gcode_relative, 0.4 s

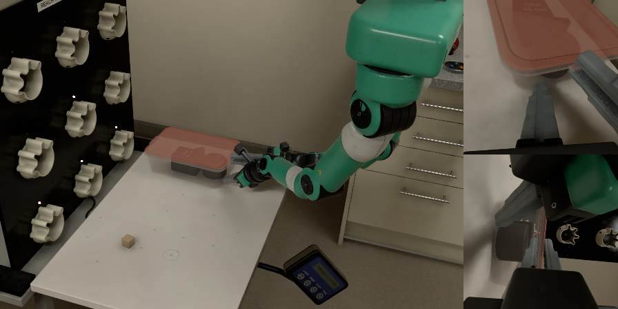R 463 -136 83, 94 35 -1, 1 1 100, 9. L 467 -99 24, 72 -31 -62, -19 -95 26, 0. Base. Camera -157 1214 1040, 36 -77 -54, -89 -44 4

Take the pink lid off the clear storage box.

T1 G91 G1 X3.7 Y0.2 Z12.2 A0.6 B-1.6 C-0.1 S0.4
T2 G91 G1 X-15.6 Y3.8 Z9.0 A0.0 B0.0 C0.5 S0.2
